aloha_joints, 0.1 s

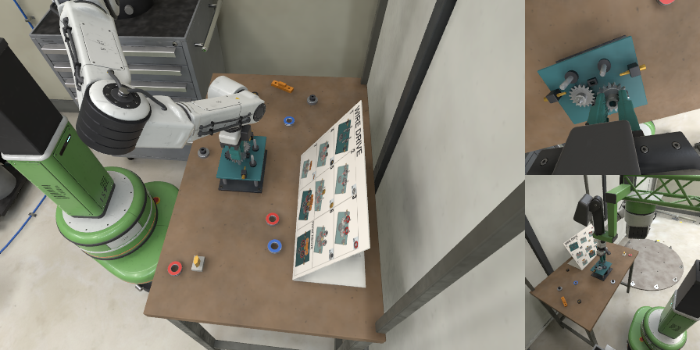R joints 69 91 -126 120 -109 59 -112, 618 -90 136, -1 0 -100, -19 -98 0, 19. Torso joints 608. Base. Camera 781 -702 935, -9 55 -83, 100 7 -6
[1.201, 1.582, -2.205, 2.096, -1.909, 1.028, -1.963, 0.20, 0.608, 0.000, 0.000, 0.000]

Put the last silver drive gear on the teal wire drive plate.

[1.200, 1.578, -2.209, 2.092, -1.913, 1.027, -1.963, 0.00, 0.608, 0.000, 0.000, 0.000]
